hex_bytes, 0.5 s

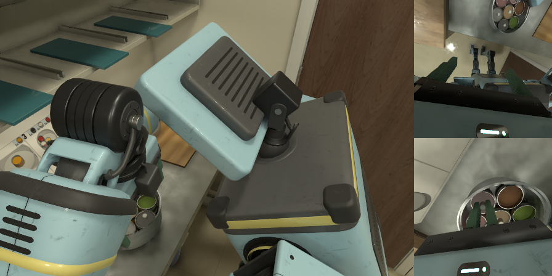R -260 661 524, -1 100 0, 79 1 61, 13. L -93 376 290, 6 98 20, 32 -21 92, 110. Base. Camera 1582, 2 63 78, 100 -4 0

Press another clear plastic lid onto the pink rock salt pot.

803800763800800800F08800800800800800800000800800800
